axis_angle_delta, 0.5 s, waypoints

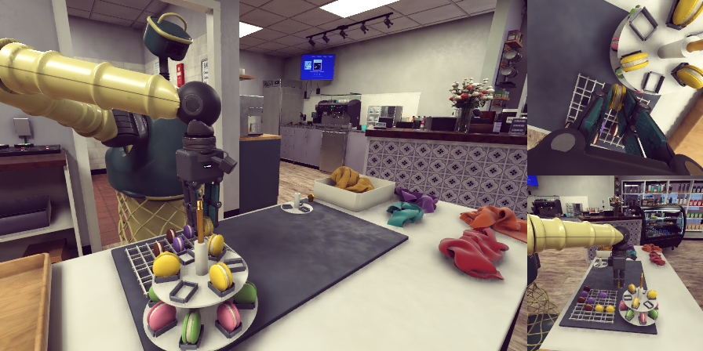R 760 -290 959, 0 1 -100, -8 -100 -1, 21. Camera 1190 -568 1180, -66 71 -24, 73 68 2

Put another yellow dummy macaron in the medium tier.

position: 3.0 -6.2 0.2; rotation: -0.11 0.03 0.99 2.6; gripper: 0.0
